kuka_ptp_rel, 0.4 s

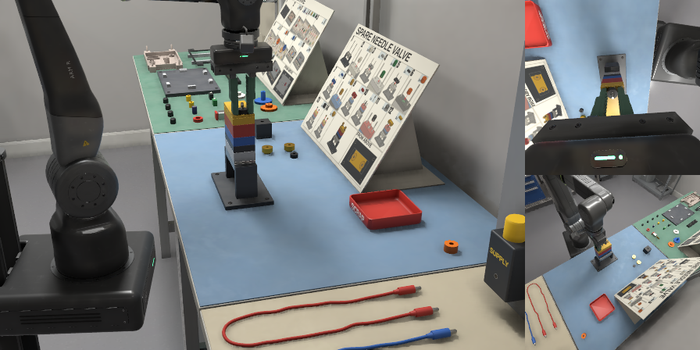R joints -24 1 95 0 83 -78, 371 66 195, 0 0 -100, -98 -20 0, 19. Torso joints 380. Base. Camera 363 -1150 598, 3 91 -41, 100 -4 -1

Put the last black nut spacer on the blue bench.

PTP_REL {A1 -0.02, A2 -0.31, A3 -1.02, A4 -0.01, A5 1.40, A6 0.02}
GRIP(15.4)
